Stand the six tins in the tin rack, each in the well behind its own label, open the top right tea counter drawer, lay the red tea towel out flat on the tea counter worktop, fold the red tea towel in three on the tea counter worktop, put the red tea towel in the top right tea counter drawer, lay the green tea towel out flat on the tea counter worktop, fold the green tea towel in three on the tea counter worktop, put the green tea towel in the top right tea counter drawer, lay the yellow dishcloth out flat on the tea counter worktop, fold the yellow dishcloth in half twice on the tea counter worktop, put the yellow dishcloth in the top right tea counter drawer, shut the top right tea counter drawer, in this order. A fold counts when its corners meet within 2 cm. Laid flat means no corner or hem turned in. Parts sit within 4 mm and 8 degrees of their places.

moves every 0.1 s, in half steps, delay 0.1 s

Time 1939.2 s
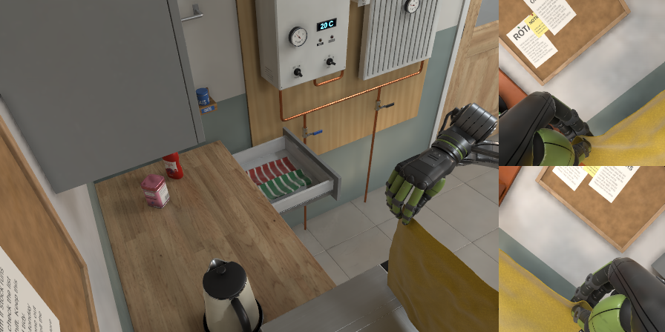C539 R562647383464590476425456451000t517547621i523556625m504554624r487551622l473553610e622665458 L587645331459590485584543532000t515454622i522445625m504446624r488451622l472449609e697644336

hold
R502498504
hold
hold
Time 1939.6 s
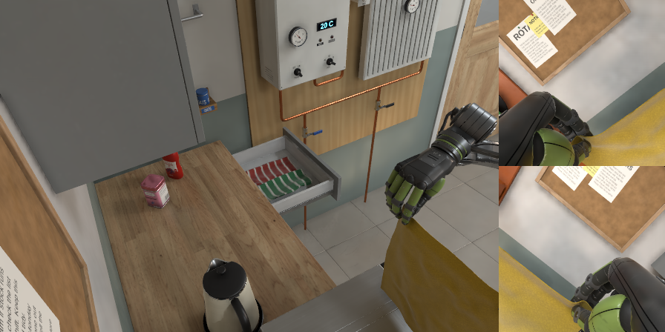C539 R562647383464590476425456451000t517547621i523556625m504554624r487551622l473553610e622665458 L587645331459590485584544532000t515454622i522445625m504446624r488451622l472449609e697644336

Lm500506497
hold
hold
hold
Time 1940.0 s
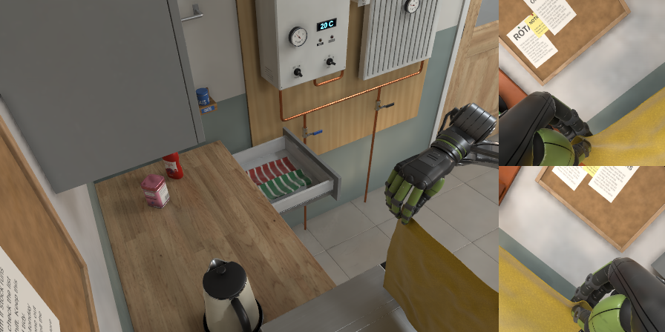C539 R562647383464590476425456451000t517547621i523556625m504554624r487551622l473553610e622665458 L587645331459590485584544532000t515454622i522445625m504447624r488451622l472449609e697644336

Lt504480490
hold
hold
hold
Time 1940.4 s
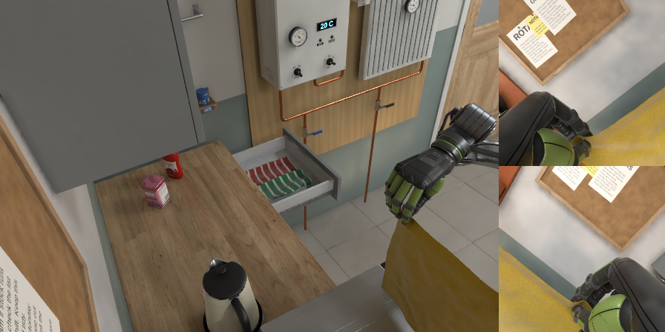C539 R562647383464590476425456451000t517547621i523556625m504554624r487551622l473553610e622665458 L587645331459590485584544532000t515454622i522445625m504447624r488451622l472449609e697644336

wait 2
B500498500
B502494500
B504488500
B506482500
R496500510 B508476500
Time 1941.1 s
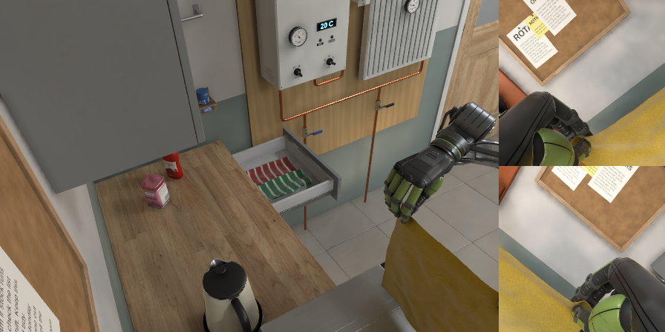C539 R560647384463590476425456451000t517547621i523556625m504554624r487551622l473553610e618665462 L586645333459590485584544532000t515454622i522445625m504447624r488451622l472449609e693644340

B510470500
R500498507500500500500 B512464500
B513459500
B514454500
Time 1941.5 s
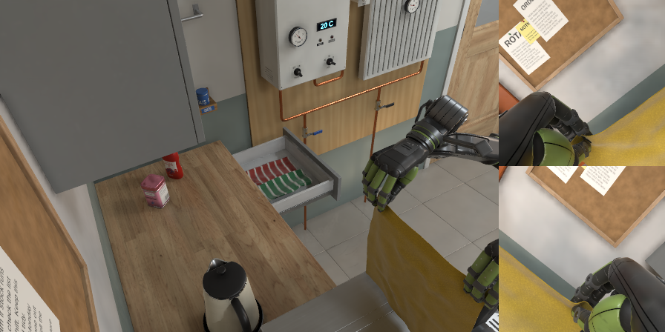C539 R550647396464590476425456451000t517547621i523556625m504554624r487551622l473553610e607665473 L575645344459590485584544532000t515454622i522445625m504447624r488451622l472449609e683644351

B516450501
B518447501
B519443500
B519440500
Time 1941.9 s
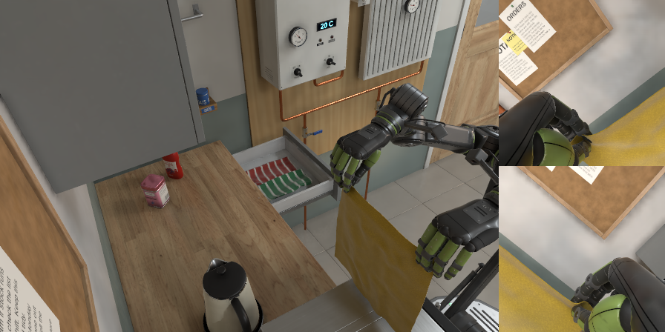C539 R534647412464590476425456451000t517547621i523556625m504554624r487551622l473553610e591665490 L559645360459590485584544532000t515454622i522445625m504447624r488451622l472449609e666644368

B520438500
B521436500
B521435500
B521434501
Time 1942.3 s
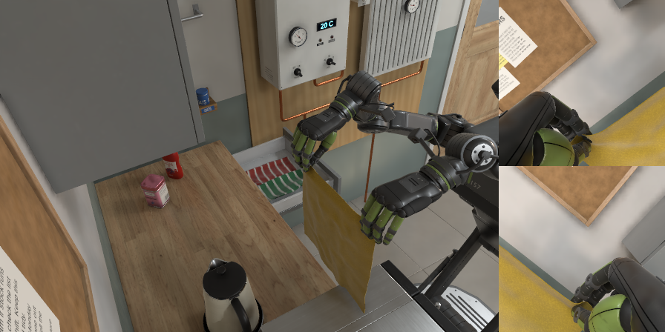C539 R514647433464590476425456451000t517547621i523556625m504554624r487551622l473553610e571665511 L539645381459590485584544532000t515454622i522445625m504447624r488451622l472449609e646644389

B521434500
B521434500
B521436500
B521437501
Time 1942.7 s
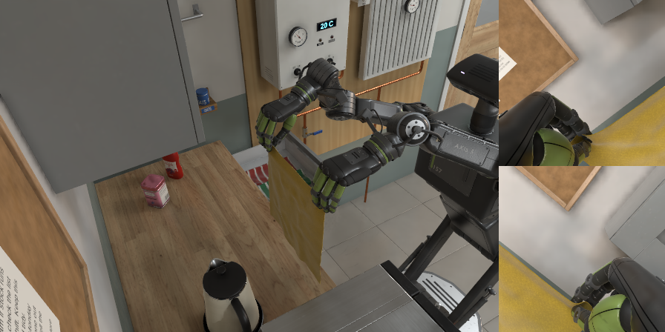C539 R493647454464590476425456451000t517547621i523556625m504554624r487551622l473553610e550665532 L518645403459590485584544532000t515454622i522445625m504447624r488451622l472449609e626644410

B520439501
B519442500
B518446500
B516449500
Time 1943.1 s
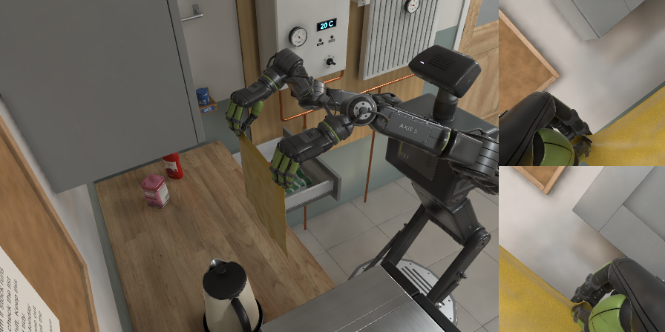C539 R474647474464590476425456451000t517547621i523556625m504554624r487551622l473553610e531665551 L499645422459590484584543532000t515454622i522445625m504447624r488451622l472449609e607644429

B515453500
B514458500
B512463500
B510468500
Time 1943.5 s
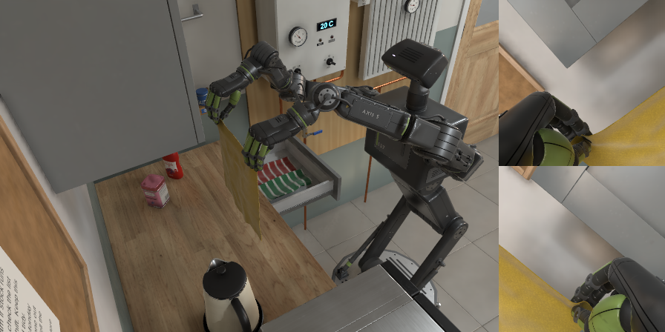C539 R459647489464590476425456451000t517547621i523556625m504554624r487551622l473553610e518665565 L485645437459590484584544532000t515454622i522445625m504447624r488451622l472449609e594644443

B508474501
B506480501
B505486500
B503492500
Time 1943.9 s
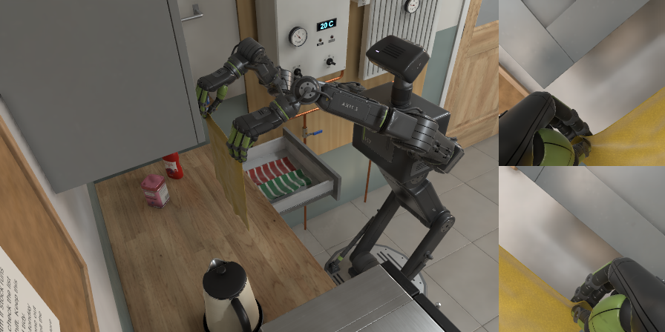C539 R452647496464590476425456450000t517547621i523556625m504554624r487551622l473553610e511665572 L477645445459590484584543533000t515454622i522445625m504447624r488451622l472449609e587644450

hold
hold
hold
hold
